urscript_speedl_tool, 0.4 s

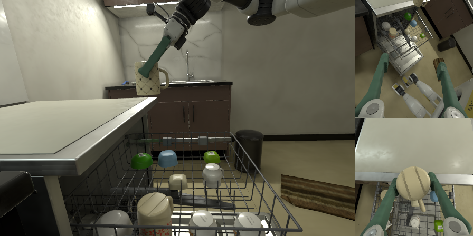R -98 -12 547, -63 77 -8, -12 1 99, 73. L 209 -208 53, -19 73 65, 73 -34 59, 124. Camera 952, -1 25 97, 100 4 0

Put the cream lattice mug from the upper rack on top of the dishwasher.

speedl(in_tool([0.169, 0.013, 0.158, -0.18, 0.00, 0.19]), a=5) # right
rq_move(126) # right
speedl(in_tool([0.000, 0.000, 0.000, 0.00, 0.00, 0.00]), a=5) # left
rq_move(0) # left
